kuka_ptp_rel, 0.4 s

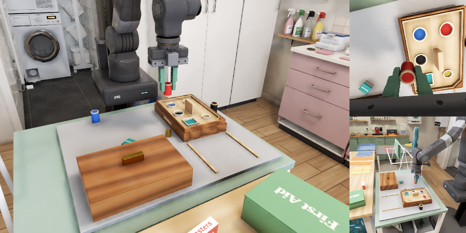R joints -9 31 89 0 60 14, 534 11 142, 0 0 -100, 8 100 0, 24. Torso joints 455. Base. Camera 1202 -292 435, -79 39 -48, 43 90 2

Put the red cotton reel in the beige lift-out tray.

PTP_REL {A1 -10.74, A2 -1.62, A3 6.07, A4 -0.02, A5 -4.50, A6 10.73}
GRIP(18.5)
